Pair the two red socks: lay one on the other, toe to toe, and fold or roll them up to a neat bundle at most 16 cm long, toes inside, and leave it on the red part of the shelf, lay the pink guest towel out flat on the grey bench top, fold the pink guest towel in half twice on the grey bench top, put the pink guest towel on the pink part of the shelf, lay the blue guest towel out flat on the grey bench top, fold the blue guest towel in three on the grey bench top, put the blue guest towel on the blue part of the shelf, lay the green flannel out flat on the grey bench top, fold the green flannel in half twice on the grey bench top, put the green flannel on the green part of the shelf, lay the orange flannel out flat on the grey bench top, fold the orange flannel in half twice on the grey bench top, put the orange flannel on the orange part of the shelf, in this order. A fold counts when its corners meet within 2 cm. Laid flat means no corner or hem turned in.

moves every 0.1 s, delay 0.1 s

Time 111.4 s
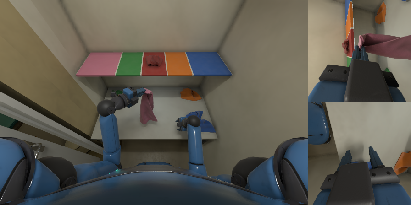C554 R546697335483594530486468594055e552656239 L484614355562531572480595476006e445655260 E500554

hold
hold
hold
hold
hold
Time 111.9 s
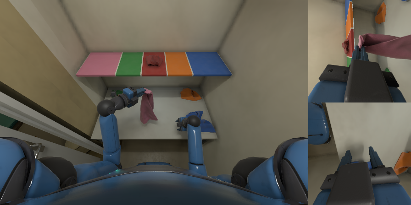C554 R546697335483594530486468594055e552656239 L484614355562531572480595476006e445655260 E500554

hold
hold
hold
hold
hold
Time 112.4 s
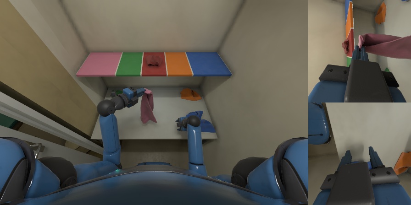C554 R546697335483594530486468594055e552656239 L484614355562531572480595476006e445655260 E500554

hold
hold
hold
R497499500499500502500
R494497500498500505500
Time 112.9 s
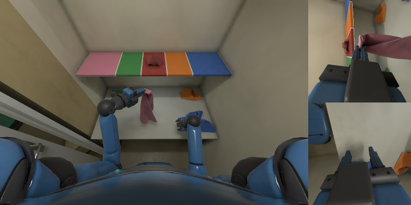C554 R546697335482594529486468594055e552656240 L484614355562531572480595476006e445655260 E500554

R492496501497500508500
R490496502496500511503
R488496503495501512500
R487495503494501513500
R486495502494500513500
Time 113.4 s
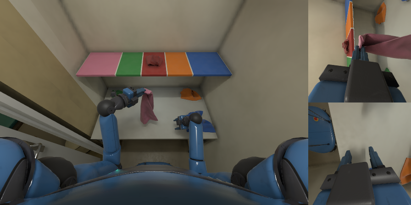C554 R540694337463590522493474596056e552656246 L484614355562531572480595476006e445655260 E500554

R486495501494500513497
R486495502495500513500
R487495502495500513494
R487495501494501513500
R487495501494501513500
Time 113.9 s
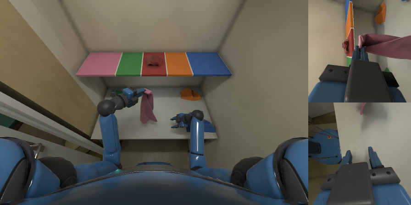C554 R532692337442581513500483599052e553656252 L484614355562531572480595476006e445655260 E500554

R486495502495500513500
R486495502495500513500
R487495502495500513500
R487495502495501513503
R487496501495501513500
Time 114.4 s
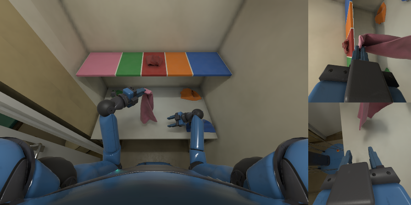C554 R525689339424565507503493600052e554656256 L484614355562531572480595476006e445655260 E500554

R489496501495500511500
R492496502496500509500
R494497501497500507495
R496499500
hold
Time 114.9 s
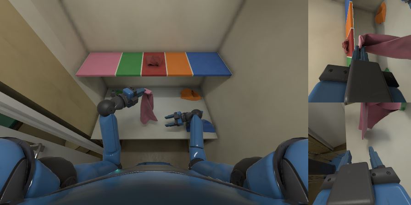C554 R521688339415553503504501600051e555655259 L484614355562531572480595476006e445655259 E500554

hold
hold
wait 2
R497501502500502501500
R493502504500504502500
R488502504500506503500
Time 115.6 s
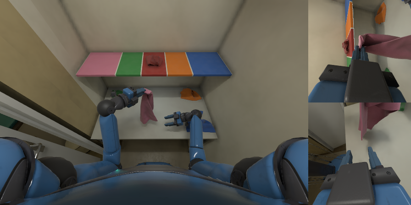C554 R519688340415552505507500600050e554655258 L484614355562531572480595476006e445655260 E500554

R484502505501507503503
R482503506501507503500
R480504507501507504495
R477506507500506503500
R475506506500504501488
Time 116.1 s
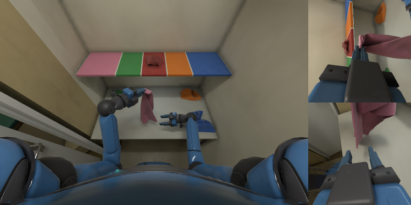C554 R509691344413547516519500598053e553656255 L484614355562531572480595476006e445655260 E500554

R478504505500503501500
R482502503500503501472
R490501501
R496500500501501500500
hold
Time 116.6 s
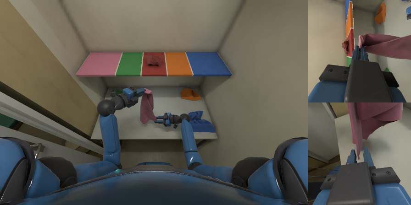C554 R501692345413546520523500597025e552656254 L484614355562531572480595476006e445655260 E500554

hold
R501500500500500500484
hold
hold
hold
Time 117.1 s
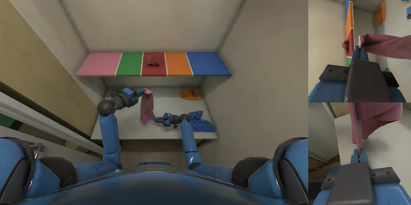C554 R501692345413546520523500597008e552656254 L484614355562531572480595476006e445655260 E500554

R500499500500500500495
hold
hold
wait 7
R503496501501501499500 L497502500499498501500
R507491502503501497500 L494504501498497501500
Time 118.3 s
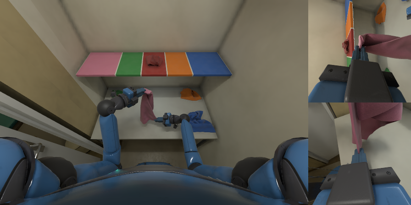C554 R501692345414546520523500597003e552656254 L484614355562531572480595476006e445655259 E500554

R511486504505501494500 L492507502498496502500
R514483505507502493500 L489509503497495502500
R515481507508503492500 L487510503496494502500
R515479508508503491500 L486511503495493503500
R515478508509502491500 L487511503495493503500
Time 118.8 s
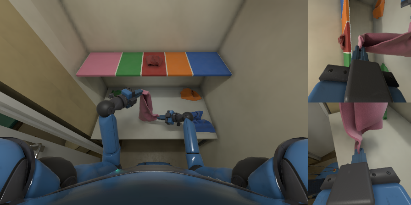C554 R508683348421554529526486596003e552656251 L478619357554538575479592468006e445656258 E500554

R514479508509502491500 L488511504496493503500
R513480507508502491500 L488511504496493503500
R512479507508502491500 L488510503495493503500
R511479507509503491500 L488510503495494503500
R510479507509502491500 L489510503496494503500
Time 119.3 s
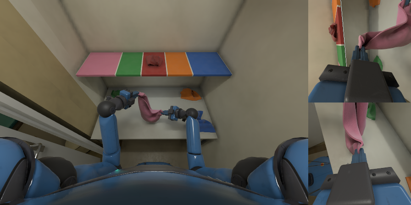C554 R515672352432561541525466591003e552656251 L471625359541548578479588457006e445656259 E500554

R510480506508502489500 L489510503496495503500
R510480506507501488500 L489510503496496502500
R510480507507501488500 L489509504496496501500
R509480508507501487500 L489510505496496501500
R508481508508501487500 L489510504496496502500
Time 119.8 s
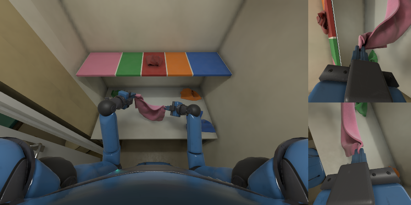C554 R521661356447567552519449584003e552656254 L465631361533555577479584449006e444655260 E500554

R508481507508501487500 L489511503496497502500
R508480506507501487500 L489510503496497502500
R508480506507501488500 L489510503496496501500
R507481506508501488500 L490510503496496501500
R507481507508501487500 L491510503496497502500
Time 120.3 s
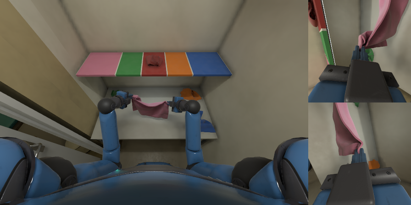C554 R525650360465570563506435576003e551655258 L459637363526562574481579442006e444655261 E500554

R506482506507501488500 L491509503496497502500
R505484506506501489500 L492508502497497501500
R503487505505501491500 L494506501497497501500
R502490504504500494500 L495505501
R502495502502500497500 L498502501499499500500
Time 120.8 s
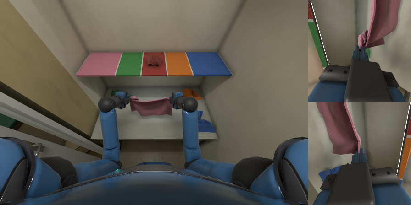C554 R528642363480568571493427568003e549655262 L455641364520567572482574436006e444655262 E500554

hold
hold
L500500499
hold
hold
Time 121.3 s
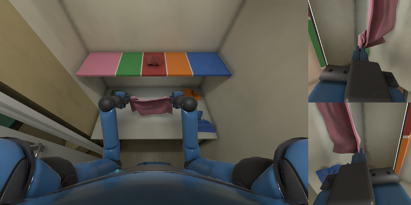C554 R528641363482567572492426567003e549655263 L455642364520567571482574435006e444655262 E500554

hold
hold
hold
hold
hold
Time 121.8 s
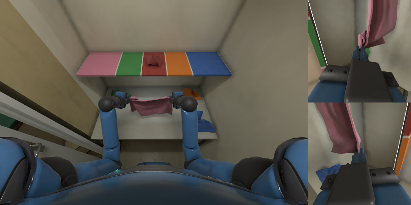C554 R528641363482567572492426567003e549655263 L455642364520567571482574435006e444655262 E500554

hold
hold
hold
hold
hold
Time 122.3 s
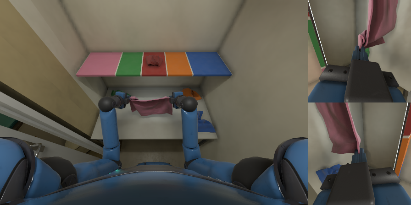C554 R528641363482567572492426567003e549655263 L455642364520567571482574435006e444655262 E500554

hold
hold
hold
hold
hold
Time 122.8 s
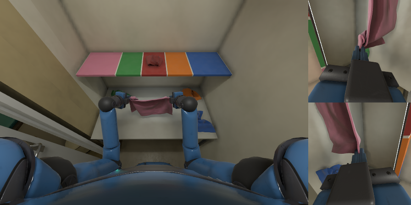C554 R528641363482567572492426567003e549655263 L455642364520567571482574435006e444655262 E500554

hold
hold
hold
hold
hold
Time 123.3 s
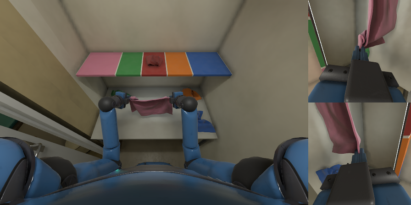C554 R528641363481567572492426567003e549655263 L455642364520567571482574435006e444655262 E500554

hold
hold
hold
hold
hold
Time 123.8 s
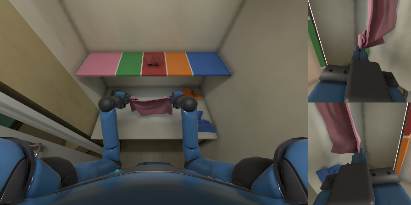C554 R528641363481567572492426567003e549655263 L455642364520567571482574435006e444655262 E500554

hold
hold
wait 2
L499499500
hold
L498499500
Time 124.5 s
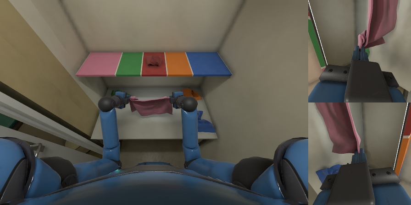C554 R528641363481567572492426567003e549655263 L454641364520567571482574435006e444655262 E500554

L496500500
L494500500
L493499499
L491499499
L488499500
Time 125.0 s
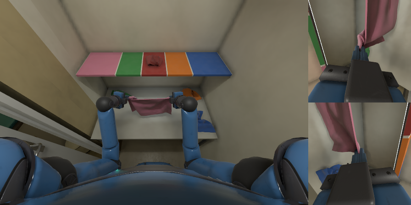C554 R528641363481567572492426567003e549655263 L451641364520567571482574435006e443655262 E500554

L487500500
L486500500
L485500500
L485500499
L487500499
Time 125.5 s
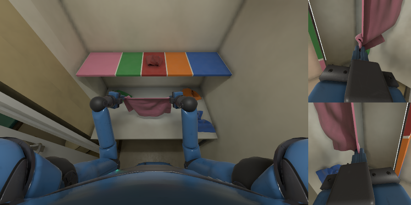C554 R528641363481567572492426567003e549655263 L444642364521567571482574435006e442655263 E500554

L490500500
hold
L497499500
L500499500500500501497
hold
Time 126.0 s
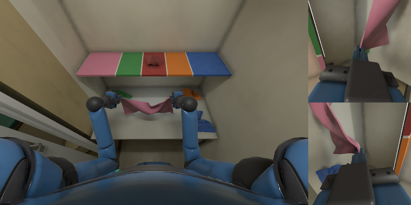C554 R528641363482567572492426567003e549655263 L441642364520567571482574435005e441655263 E500554

hold
L500499500500500500509
L500500500500500500497
hold
L500500500500500500497
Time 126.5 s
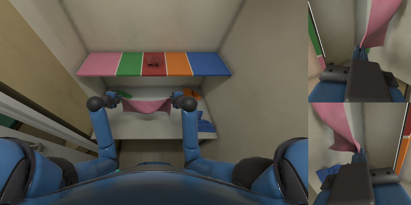C554 R528641363482567572492426567003e549655263 L441642364520567571482574435003e441655263 E500554

hold
hold
hold
L500499499500500500509
hold
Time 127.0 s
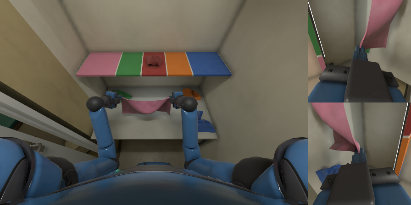C554 R528641363482567572492426567003e549655263 L441642364520567571482574435004e441655264 E500554

L500500500500500500509
L500500500
hold
hold
hold
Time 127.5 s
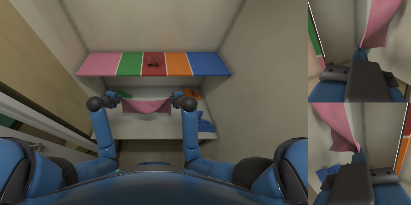C554 R528641363482567572492426567003e549655263 L441642364520567571482574435004e441655264 E500554

hold
hold
hold
hold
hold
